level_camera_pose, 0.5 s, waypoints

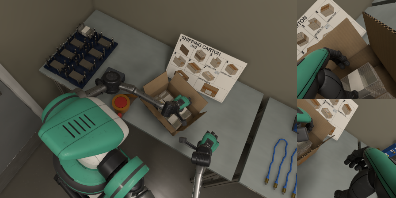R 348 1063 267, 9 99 11, 62 -14 77, 62, tips 15 8 125, 21 86 125, 4 86 126, -13 86 122, -27 88 109. L 296 1194 500, 16 98 13, -74 21 -63, 59, tips 15 -9 124, 24 -83 125, 6 -83 125, -10 -41 58, -22 -41 52. Base. Camera 2122, 7 91 42, 100 -8 0
R587766317509599511562486577062t500500500i500500500m500500500r500500500l500500500 L574799375516598513426521437059t500500500i500500500m500500500r500500500l500500500 B500500500

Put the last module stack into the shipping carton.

R587766317509599511562486577063l500499500 L568783378516598513426521437058r500501505l501503505
